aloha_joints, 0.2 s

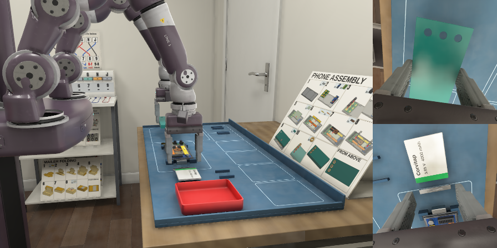R joints -8 23 28 104 0 25 -81, 411 -141 46, 0 0 -100, -100 2 0, 70. L joints 6 16 33 100 0 31 -97, 415 227 77, 0 0 -100, 100 -1 0, 75. Torso joints 660. Base. Camera 274 -927 324, 18 96 -22, 98 -18 -1
[0.104, 0.275, 0.579, 1.741, -0.005, 0.548, -1.685, 0.80, -0.139, 0.402, 0.492, 1.815, -0.006, 0.430, -1.408, 0.75, 0.660, 0.000, 0.000, 0.000]

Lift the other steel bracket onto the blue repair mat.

[0.105, 0.275, 0.579, 1.740, -0.005, 0.548, -1.685, 0.69, -0.181, 0.386, 0.476, 1.815, -0.005, 0.465, -1.367, 0.75, 0.660, 0.000, 0.000, 0.000]
